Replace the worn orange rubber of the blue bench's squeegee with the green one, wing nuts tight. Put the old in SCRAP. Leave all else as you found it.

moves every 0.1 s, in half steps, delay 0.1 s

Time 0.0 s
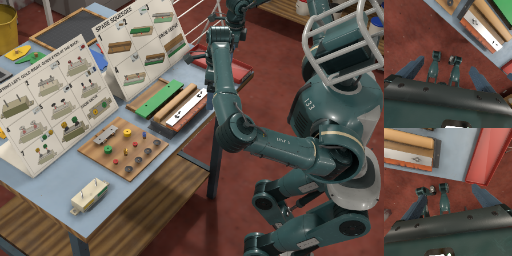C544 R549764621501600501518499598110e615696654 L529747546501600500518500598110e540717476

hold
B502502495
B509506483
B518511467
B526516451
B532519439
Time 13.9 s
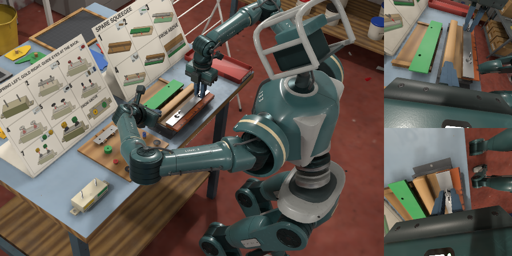C544 R523795602500600499582500443014e580727650 L486791574547554570583500444000e482741467

hold
R500500500500492500500
R500500500500456500500
R500500500500416500500
R500500500500396500500e500510503
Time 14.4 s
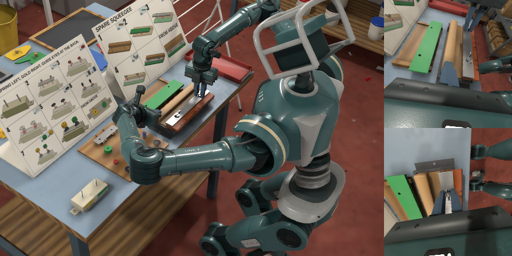C544 R523795602500600500596500471014e579728650 L486791574547554570583500444000e482741467

R500500500500394500500
R501500499500392500500
R501500499499392501500
R503500500499392501500e502510504
R503500500500398500526
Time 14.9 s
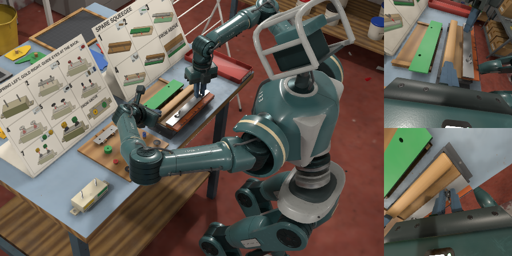C544 R522795602500600500577500564014e579731651 L486791574547554570583500444000e482741467

R503500500500436500500
R500500500500476500500
hold
hold
hold
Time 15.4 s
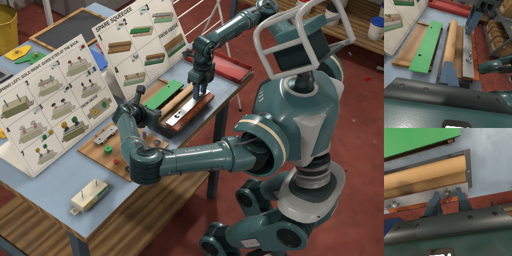C544 R523795602500600500556500583040e579732651 L486791574547554570583500444000e482741467

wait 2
R520492499
R540486503
R548486518
R537494533
R504500549
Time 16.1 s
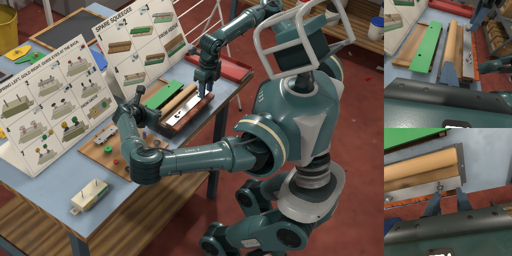C544 R530792604500600500556500583040e587731655 L486791574547554570583500444000e482741467

R466502553
R442500529
R440500495e455494476
R469500459
R504500442
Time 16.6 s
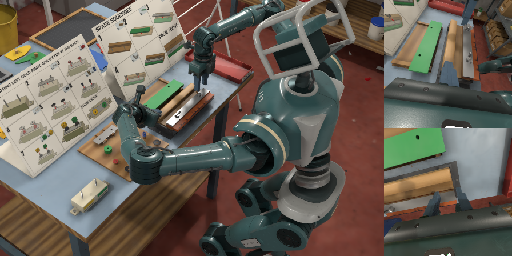C544 R521792609501600500556499583039e581732652 L486791574547554570583500444000e482741467

R543500452
R564500476
R551500518
R518500549
R478500555
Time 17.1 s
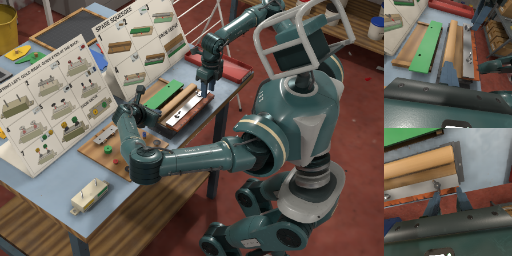C544 R531792606500600500556500583040e588732656 L486791574547554570583500444000e482741467

R447500541
R439500505e458498478
R457500467500500500500e456490474
R496500448
R532500446
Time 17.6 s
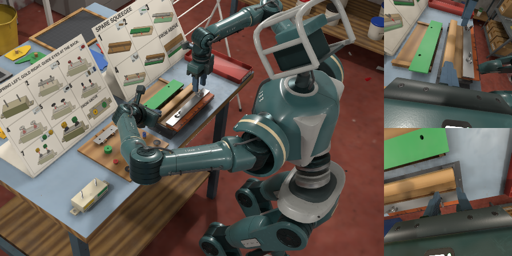C544 R521792606501600500556499583039e581731652 L486791574547554570583500444000e482741467

R558500471
R561500504
R528500541
R491500559
R453500547
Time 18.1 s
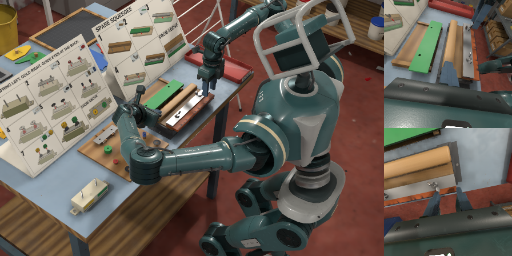C544 R530792609500600500556500583040e589732656 L486791574547554570583500444000e482741467

R436500518
R449500479
R483500450e466486478
R524500446
R554500460
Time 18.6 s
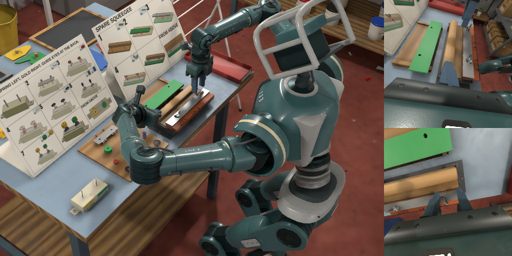C544 R522792606500600500556499583039e581730651 L486791574547554570583500444000e482741467

R561500495
R540500533
R500500554
R465500554
R441500528
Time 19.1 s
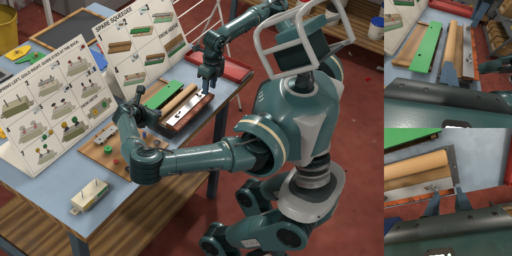C544 R529792609500600500556500583040e588732656 L486791574547554570583500444000e482741467

R440500492
R473500458
R510500444
R537500461e507488501
R546500482
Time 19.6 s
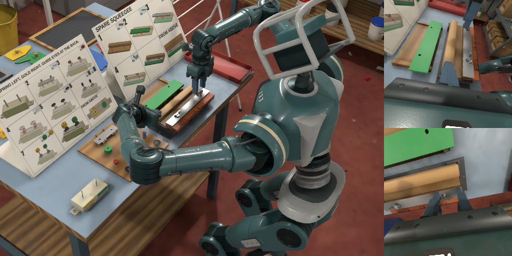C544 R523792604500600500556500583040e581731652 L486791574547554570583500444000e482741467

R531500498
R508502500
R477504496
R457508494500500500490
R466510493
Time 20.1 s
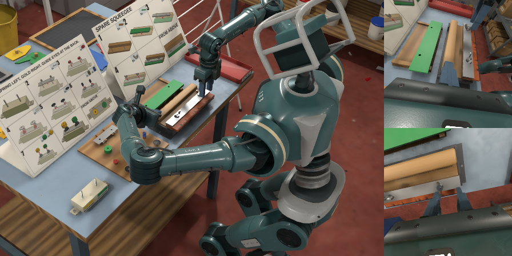C544 R525792602500600500556500583040e580731651 L486791574547554570583500444000e482741467

R486512498
hold
hold
R500500500
R500500500500500500470
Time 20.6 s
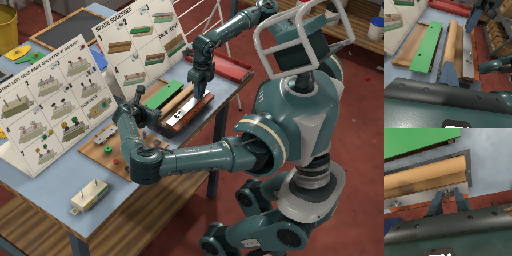C544 R522794602500600500556500583029e579732651 L486791574547554570583500444000e482741467

hold
hold
hold
hold
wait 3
R500496500
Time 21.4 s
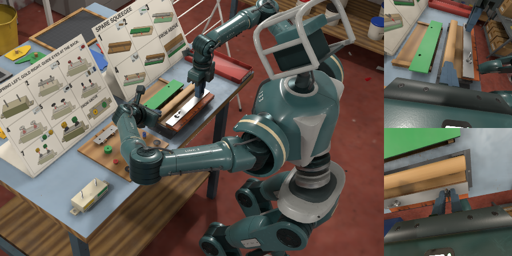C544 R522794602500600500556500583014e579732651 L486791574547554570583500444000e482741467

R500492500
hold
hold
R500500500
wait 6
R500488503
R502474507
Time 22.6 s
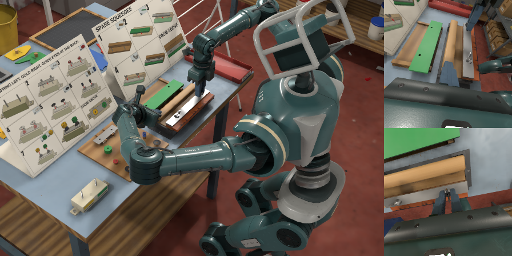C544 R522792602500600500556500583014e579731651 L486791574547554570583500444000e482741467

R512470532
R522476562
R531484592e573498535
R536498607
R536522604
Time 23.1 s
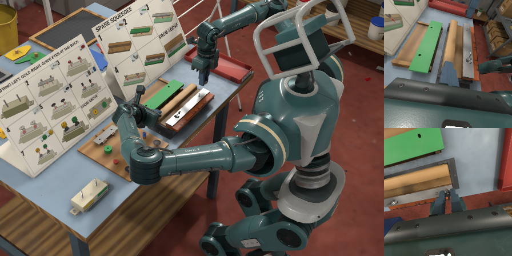C544 R529787620500600500556500583014e594730658 L486791574547554570583500444000e482741467

R531548589
R521570561
R510578531
R503566511
R500546503
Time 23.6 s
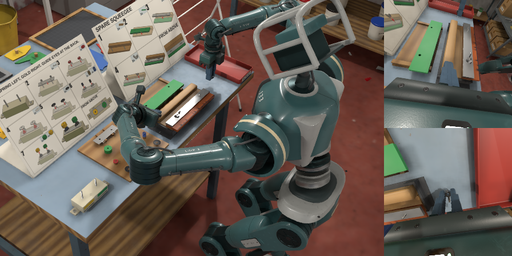C544 R534803634500600500556500583014e602740662 L486791574547554570583500444000e482741467

R499528501
R499516499
hold
hold
R499504499500500500516
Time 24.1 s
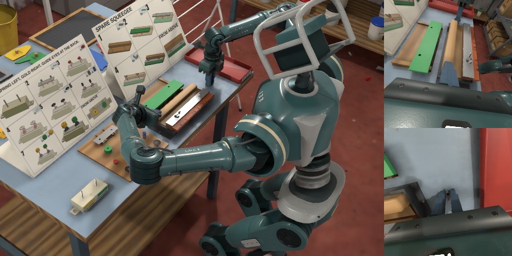C544 R534806634500600500556500583014e602741662 L486791574547554570583500444000e482741467

hold
R500502500
hold
R501494501e503490500
R500482500
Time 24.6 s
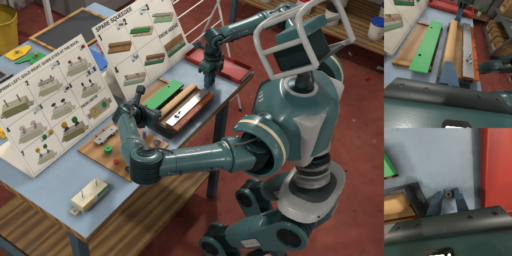C544 R534806634500600500556500583030e602741662 L486791574547554570583500444000e482741467

R499456499500506500500
R498428496500516500500
R490414481500534500504
R479418460499554499500
R465438434499568499500e449456476
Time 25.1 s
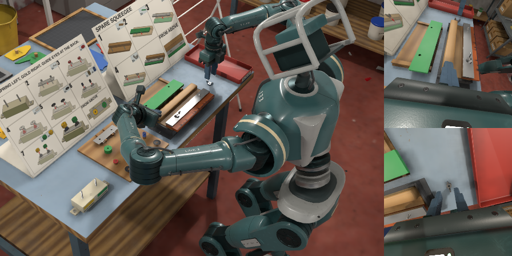C544 R531789630500600500575500567034e600733660 L486791574547554570583500444000e482741467

R455466415500572500500e430462467
R447486400500576500500e417470458
R447498394499578499500e415474451
R446500393499576499500
R444500391500576500500
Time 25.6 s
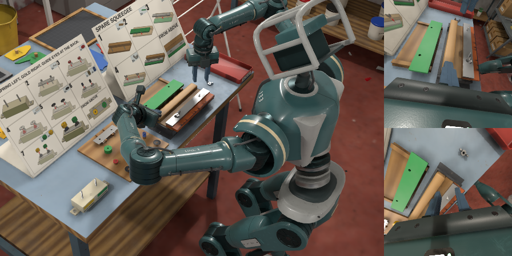C544 R518784604501600500600499504034e579724648 L486791574547554570583500444000e482741467

R444502391500570500500
R446502393499560501500
R449506401499550501500
R457512416500542500500
R470518441500530500500
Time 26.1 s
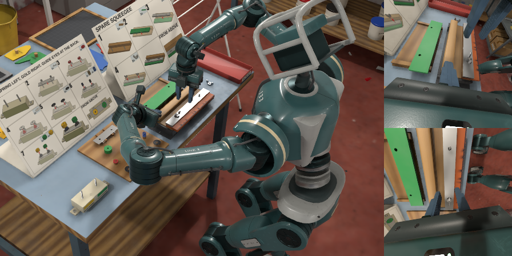C544 R505785577501600500588500453034e559722628 L486791574547554570583500444000e482741467

R483522468499514501500
R492518491499504501500
R499510499
hold
hold
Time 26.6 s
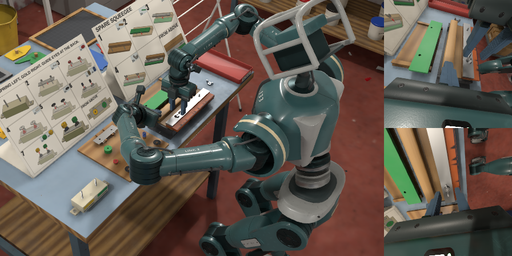C544 R503789573500600500585500448034e556724624 L486791574547554570583500444000e482741467

hold
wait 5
R499512501
R497524503500502500500
R499530501
R500526500
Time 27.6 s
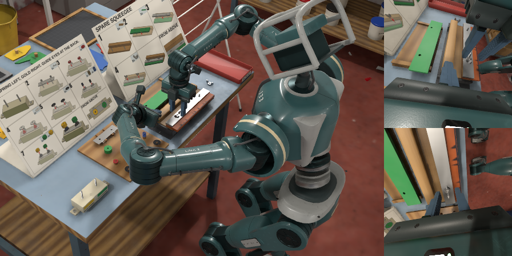C544 R503792573500600500585500447034e556726625 L486791574547554570583500444000e482741467

R500516500
hold
hold
R499500501500500500466
hold
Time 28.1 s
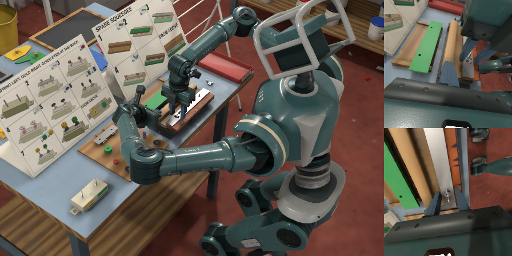C544 R503795573500600500585500447029e556727625 L486791574547554570583500444000e482741467

hold
hold
hold
hold
R500502500500492500500
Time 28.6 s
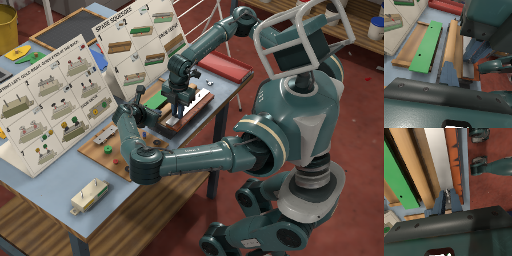C544 R503795573500600500585500447014e556727625 L486791574547554570583500444000e482741467

R500502500500458500500e500500500
R500502500500420500500
R500502500500400500500
R500502500500396500500
R500502500499394501500
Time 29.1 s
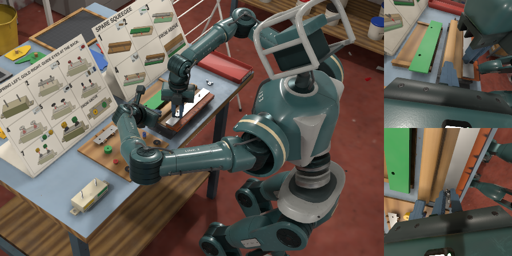C544 R502795573500600500599500512014e555729626 L486791574547554570583500444000e482741467

R500502500499394501500
R500502500500396500500
R500502500500404500526e499508501
R500502500500438500500
R500500500500476500500
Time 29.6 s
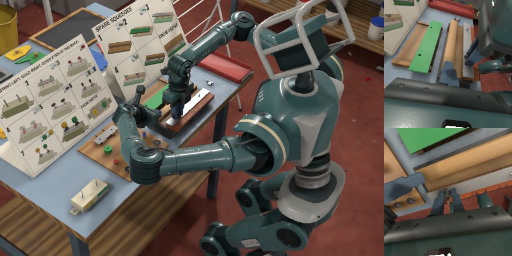C544 R502795573500600500558500582028e555732627 L486791574547554570583500444000e482741467

R500500500
hold
hold
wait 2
R518492500
R540484503
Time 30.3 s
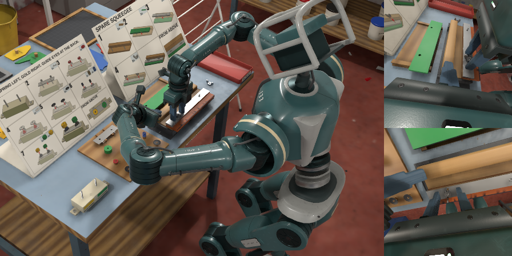C544 R504794573500600500556500583040e555732627 L486791574547554570583500444000e482741467

R548486516
R539494532
R504498549
R468500554
R441502530
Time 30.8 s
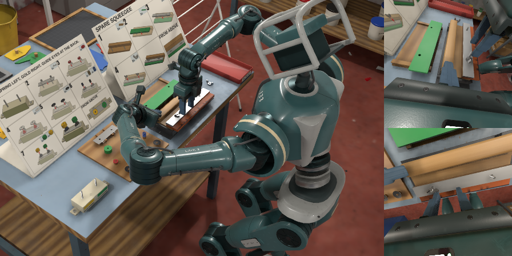C544 R508792581500600499556500583040e561731635 L486791574547554570583500444000e482741467

R438502498
R469500459
R507500442
R543500452
R562500478
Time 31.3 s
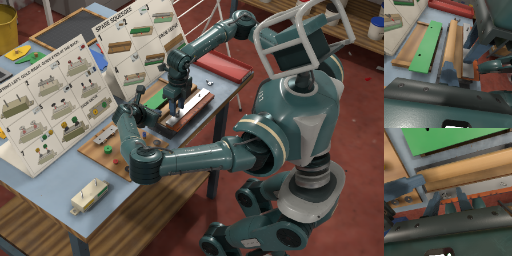C544 R507792574500600500556500583040e556732628 L486791574547554570583500444000e482741467

R549500520e529486534
R518500549e529492534
R476500557
R446500543
R440500508
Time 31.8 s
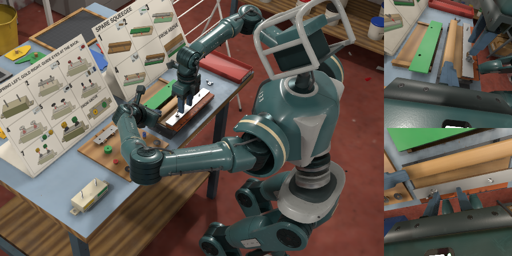C544 R504792583500600500556500583040e560731634 L486791574547554570583500444000e482741467

R456500469
R495500445
R534500444
R558500471
R560500505
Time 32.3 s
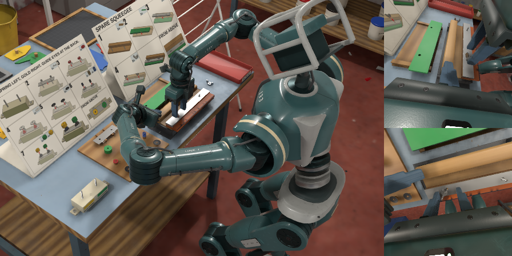C544 R507792574500600500556500583040e557731629 L486791574547554570583500444000e482741467

R527500542
R491500559
R453500547
R435502519
R449502482
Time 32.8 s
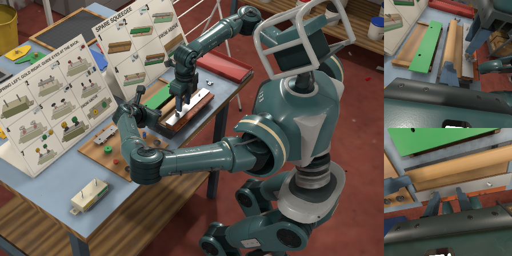C544 R503792583501600500556500583039e559732632 L486791574547554570583500444000e482741467

R482500451
R522500445
R554500457
R559500494e524486530
R540500533e532488539
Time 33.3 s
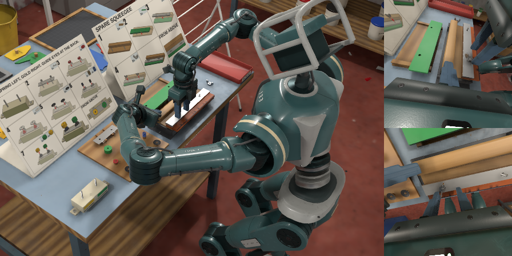C544 R509792574500600500556500583040e558730631 L486791574547554570583500444000e482741467

R500500554
R464500556
R442500529
R439500496
R472500459
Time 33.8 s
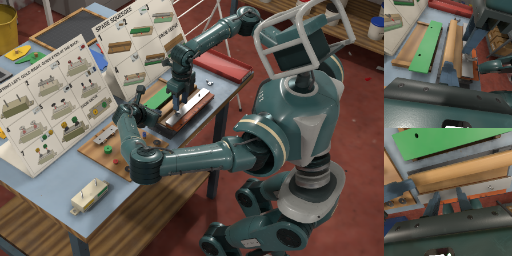C544 R502792582501600500556500583039e558732631 L486791574547554570583500444000e482741467

R510500444
R537500458
R546500482
R533500500
R507500501
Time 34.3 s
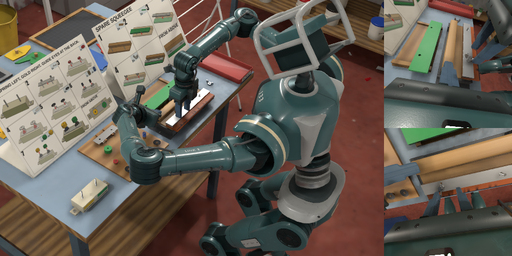C544 R509791574500600500556500583040e558730630 L486791574547554570583500444000e482741467

R476504497
R456508493500500500490
R466512493
R489512498
R499508501
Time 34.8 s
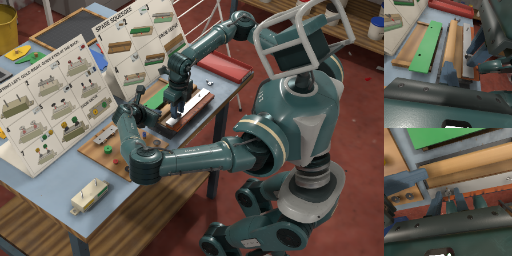C544 R502793573500600500556500583030e555732626 L486791574547554570583500444000e482741467

hold
hold
R500500500500500500470
hold
hold
hold
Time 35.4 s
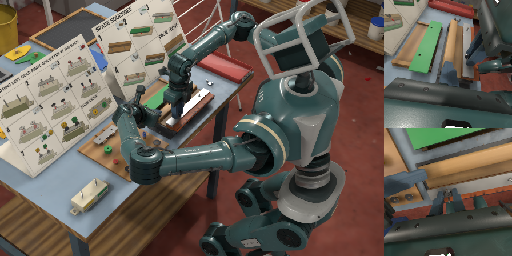C544 R502794573500600500556500583014e555732627 L486791574547554570583500444000e482741467

hold
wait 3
R499496499
R499492499
R500492500
hold
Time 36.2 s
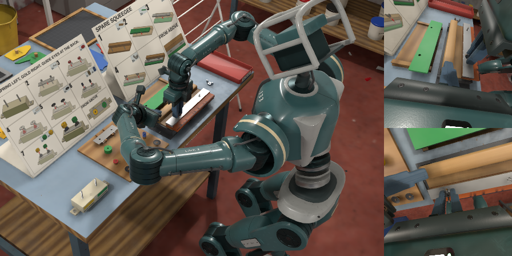C544 R502793573500600500556500583014e555732626 L486791574547554570583500444000e482741467

hold
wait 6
R499490501
R503478505 L500504500
R517472523 L500494500496500502500
R534474546 L504480501492500506540
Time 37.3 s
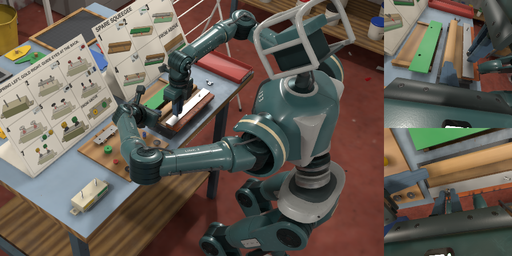C544 R504789575500600500556500583014e557730628 L486791574547555569583500444000e482741467

R551480572e556484566 L516466509474500520540
R566490588e573490578 L531462517454500531540
R572498596e582498579 L550472528444500539533
R572500596e588504573 L563490535440500540500
R571500595e596504567 L570502538443500540500
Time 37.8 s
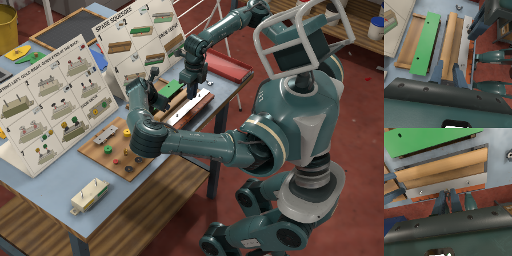C544 R520786597499600500556500583014e576728648 L496784579528587540583500444037e487714486

R571502598 L575506540447498538500
R572504596 L570510536451498534500
R569510594 L560514532458500529500
R560532583 L540518522473500519500
R546556565 L519518512488500508500
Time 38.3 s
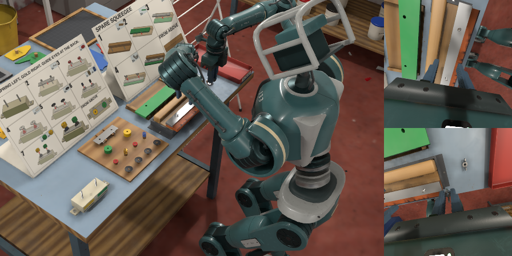C544 R539789622500600499556501583014e603734661 L512787588500600502583501444043e505697521

R528570538e542528513 L504514501
R514572518
R505560507
R500544503
R499524501
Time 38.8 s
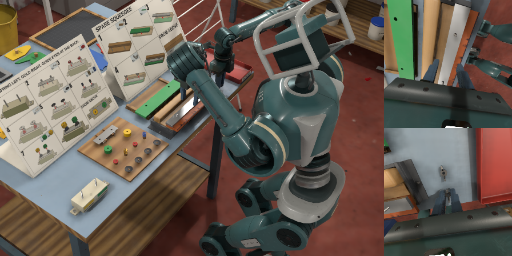C544 R543804627500600500556500583014e608740663 L513789588500600500583500444043e506698523

R500512500500502500500
hold
hold
hold
R501504499500500500516
hold
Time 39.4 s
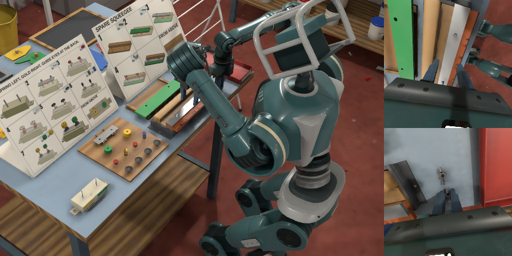C544 R543806627500600500557500582015e608741663 L513789588500600500583500444043e506698523

R500504500
hold
hold
hold
R500496500 L500506500
R500486500 L500516500
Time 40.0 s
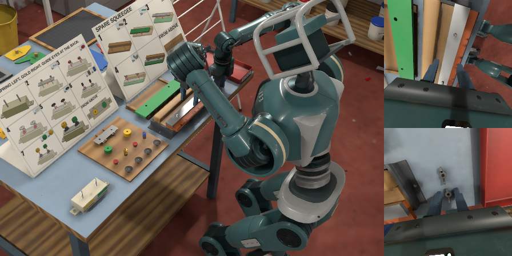C544 R543806627500600500557500582030e608741663 L513789588500600500583500444043e506698523

R500468500 L500526500
R500452500 L500530500
R500454500 L503524500
R500476500 L501512499
hold
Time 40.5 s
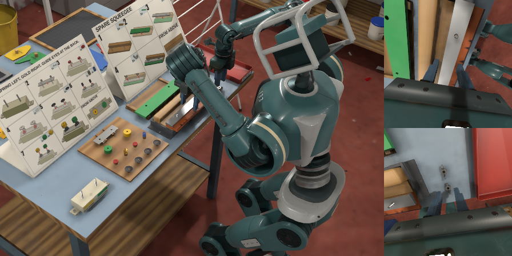C544 R543798627500600500557500582030e609738663 L513795588500600500583500444043e505700525

hold
L500500500500500500460
L500500500500500500460
L500500500500500500460
L500500500500500500467
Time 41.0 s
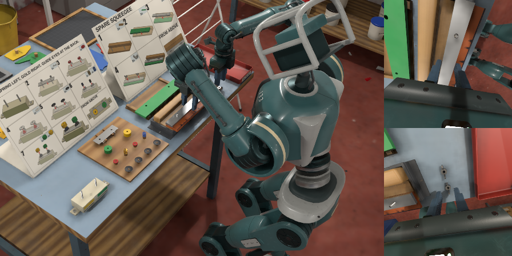C544 R543798627500600500557500582030e609738663 L513795588500600500583500444029e505700525

hold
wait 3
L500486500
R500498500 L500470500
R499486499500506500500 L497456497
R497472495500516500534 L491452486
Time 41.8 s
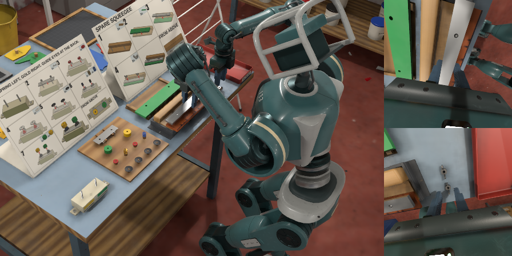C544 R543797627500600500558500581030e609737663 L512790588500600500583500444029e506698523

R489454482500536500500 L471460458
R478444467500554500500e467462486 L451472429
R464454447500566500500 L435486407
R455472433500574500500 L430494398
R449488425500576500500 L430498395e465518389
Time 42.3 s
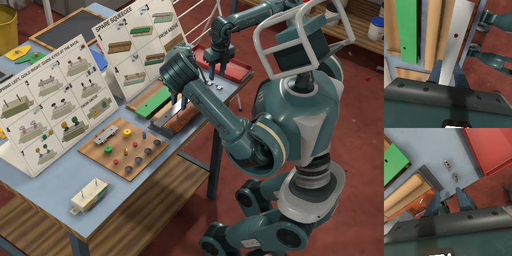C544 R536786617500600500590500543047e598729659 L500784569500600501583500444029e500695502

R449496422500576500500 L427498395e453548375
R447500421500576500500 L427500395e450578370
R446500420499578499500 L427502395e460592371
R443502414499574499500 L432502399e475594384
R440504411500568500500 L435500407e493580403
